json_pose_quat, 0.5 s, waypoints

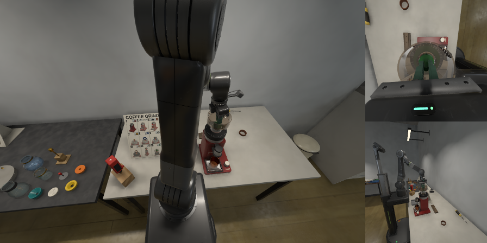R 365 -235 332, 2 -18 -98, -100 -9 0, 11. Base. Camera -90 -8 817, 69 -6 -72, -8 -100 0
{"arm": {"position": [0.365, -0.235, 0.332], "rotation": [0.060, 0.735, -0.672, 0.067], "gripper": 0.011}, "base": [0.000, 0.000, 0.000]}

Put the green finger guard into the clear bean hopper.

{"arm": {"position": [0.365, -0.234, 0.331], "gripper": 0.024}}
